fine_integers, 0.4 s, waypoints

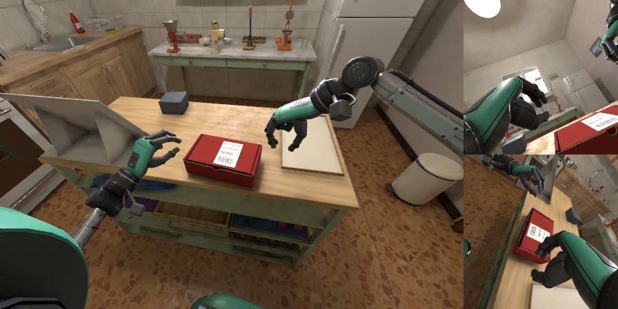R 495 11 1018, 0 -1 -100, 17 98 -1, 29, tips 15 25 124, 24 69 125, 6 69 126, -10 40 66, -22 39 60. L 442 315 986, 87 -34 -36, -37 1 -93, 14, tips 15 -33 124, 24 -62 125, 7 -61 125, -10 -40 66, -21 -39 60. Base. Head 18 40. Camera 119 26 1337, 67 23 -71, 30 -95 -3
49510,1073,101760,-2737,-31273,143,2944,1503,2463,12429,2373,6890,12529,640,6926,12563,-997,3990,6598,-2155,3903,5969,44205,31475,98555,-13486,17336,-13024,1372,1514,-3271,12418,2411,-6156,12528,652,-6129,12529,-986,-3994,6593,-2141,-3889,5957,0,0,0,3076,7003

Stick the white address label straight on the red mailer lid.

done
